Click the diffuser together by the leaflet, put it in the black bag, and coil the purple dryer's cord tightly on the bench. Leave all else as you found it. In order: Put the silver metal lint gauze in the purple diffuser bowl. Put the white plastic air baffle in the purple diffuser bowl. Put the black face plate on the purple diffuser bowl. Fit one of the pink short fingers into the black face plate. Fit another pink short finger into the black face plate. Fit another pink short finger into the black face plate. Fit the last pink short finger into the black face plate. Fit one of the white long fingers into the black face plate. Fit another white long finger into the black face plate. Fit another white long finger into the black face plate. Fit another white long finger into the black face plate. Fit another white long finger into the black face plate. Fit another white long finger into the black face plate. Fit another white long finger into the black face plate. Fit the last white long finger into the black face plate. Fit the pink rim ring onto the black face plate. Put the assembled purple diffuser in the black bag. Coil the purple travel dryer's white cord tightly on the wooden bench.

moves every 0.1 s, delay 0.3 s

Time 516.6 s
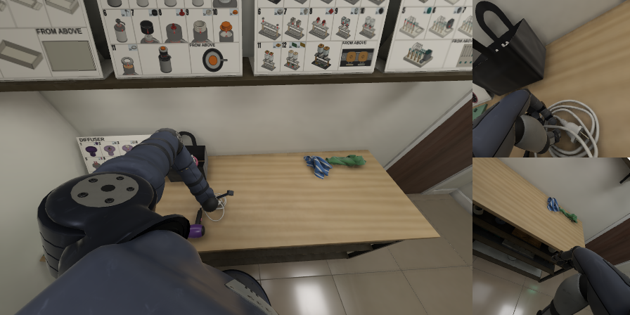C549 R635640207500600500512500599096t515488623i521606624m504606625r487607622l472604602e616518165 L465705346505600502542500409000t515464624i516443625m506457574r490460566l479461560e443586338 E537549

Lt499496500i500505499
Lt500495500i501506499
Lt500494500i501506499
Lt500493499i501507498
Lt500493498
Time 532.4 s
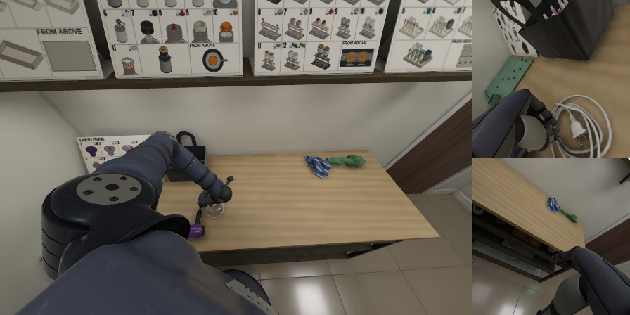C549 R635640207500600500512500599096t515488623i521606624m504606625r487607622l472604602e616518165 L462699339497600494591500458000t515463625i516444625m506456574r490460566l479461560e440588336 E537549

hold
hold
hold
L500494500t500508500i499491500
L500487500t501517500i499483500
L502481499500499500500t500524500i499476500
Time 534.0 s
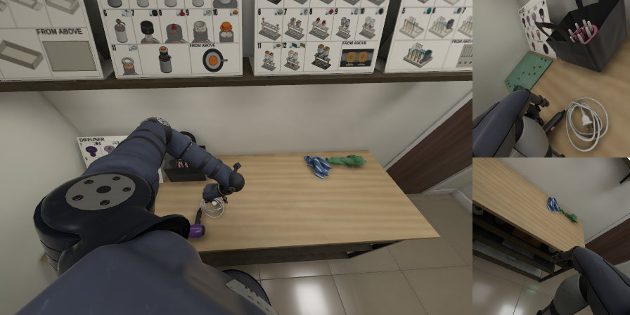C549 R635640207500600500512500599096t515488623i521606624m504606625r487607622l472604602e616518165 L474672333499600495597500476070t515512623i515398625m506456574r490460566l479461560e438578340 E537549

L537487483501484500500
L536489484501485500500
L536491484501485500500
L532494486501487500500
L527495488501489499500
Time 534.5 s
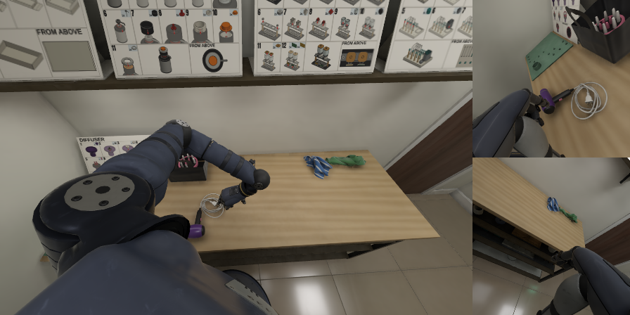C549 R635640207500600500512500599096t515488623i521606624m504606625r487607622l472604602e616518165 L495664324499600498600501506070t515512623i515398625m506456574r490460566l479461560e454581341 E537549

L520496491501491499500
L514497493500494500500
L507499496500497500500
hold
hold
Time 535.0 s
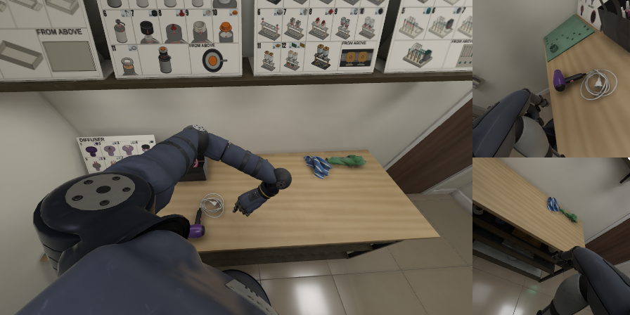C549 R635640207500600500512500599096t515488623i521606624m504606625r487607622l472604602e615518165 L511660317500600500596500529070t515512623i515398625m506456574r490460566l479461560e466585339 E537549

hold
hold
hold
hold
hold
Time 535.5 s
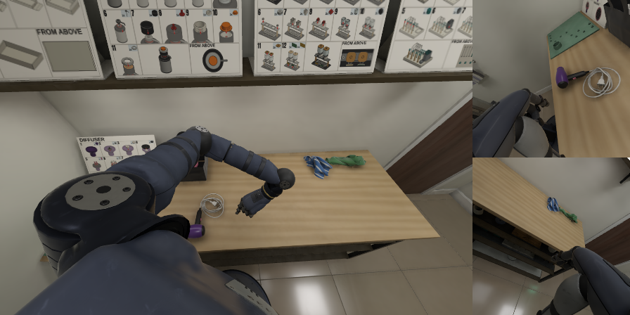C549 R635640207500600500512500599096t515488623i521606624m504606625r487607622l472604602e616518165 L513660316500600500595500532070t515512623i515398625m506456574r490460566l479461560e468585339 E537549

hold
hold
hold
hold
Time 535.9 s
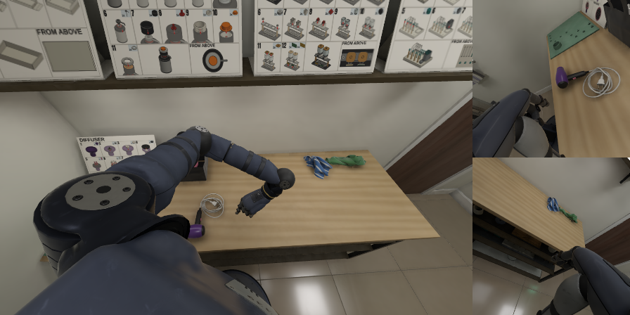C549 R635640207500600500512500599096t515488623i521606624m504606625r487607622l472604602e616518165 L513660316500600500595500532070t515512623i515397625m506456574r490460566l479461560e468585339 E537549

hold
hold
hold
hold
hold
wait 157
done
